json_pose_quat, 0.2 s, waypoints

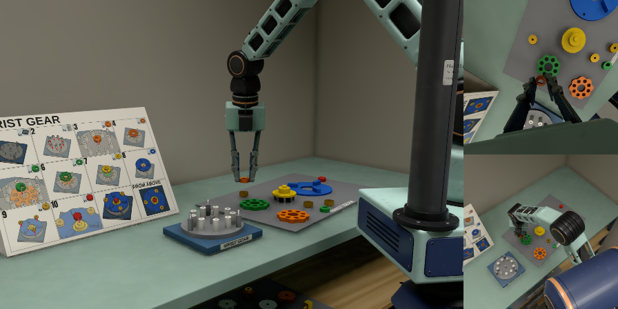R 477 314 104, 15 -2 -99, -12 -99 0, 25. Base. Camera -691 492 386, 97 -12 -19, -12 -99 0
{"arm": {"position": [0.477, 0.314, 0.104], "rotation": [0.005, 0.995, -0.058, 0.076], "gripper": 0.025}, "base": [0.000, 0.000, 0.000]}

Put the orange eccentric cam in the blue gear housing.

{"arm": {"position": [0.439, 0.335, 0.105], "rotation": [0.008, 0.993, -0.092, 0.077], "gripper": 0.019}}
